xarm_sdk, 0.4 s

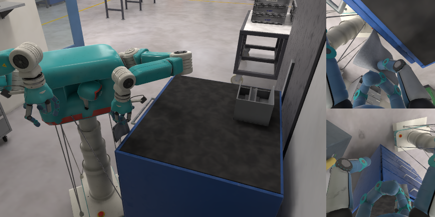R 438 -159 187, 0 -1 -100, -57 82 -1, 52, tips 0 -31 123, 97 0 107, 0 34 123, 17 0 79. L 381 97 50, -13 -11 -98, 72 67 -17, 1, tips 0 2 119, 100 0 105, 0 -12 121, 18 0 80. Camera 1213 -86 673, -76 34 -55, 41 91 0
right.set_servo_cartesian([438.0, -158.6, 187.0, -179.7, -0.3, -144.9])
right.set_gripper_position(353)
right.move_thumb(0.0, -31.3, 123.0)
right.move_index(97.4, 0.0, 106.9)
right.move_middle(0.0, 34.5, 123.2)
right.move_ring(17.2, 0.0, 79.0)
left.set_servo_cartesian([381.3, 97.5, 49.7, -170.0, -0.4, 132.6])
left.set_gripper_position(4)
left.move_thumb(0.0, 1.7, 119.3)
left.move_index(99.8, 0.0, 105.0)
left.move_middle(0.0, -12.2, 120.5)
left.move_ring(17.6, 0.0, 79.7)

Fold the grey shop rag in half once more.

right.set_servo_cartesian([438.1, -158.6, 187.0, -179.7, -0.3, -144.9])
right.set_gripper_position(354)
right.move_index(98.0, 0.0, 105.9)
right.move_middle(0.0, 34.8, 123.3)
right.move_ring(17.2, 0.0, 79.4)
left.set_servo_cartesian([413.2, 127.5, 48.5, -166.2, -0.6, 132.6])
left.set_gripper_position(0)
left.move_thumb(0.0, -7.7, 113.3)
left.move_index(99.7, 0.0, 105.2)
left.move_middle(0.0, 0.1, 114.4)
left.move_ring(17.9, 0.0, 80.2)
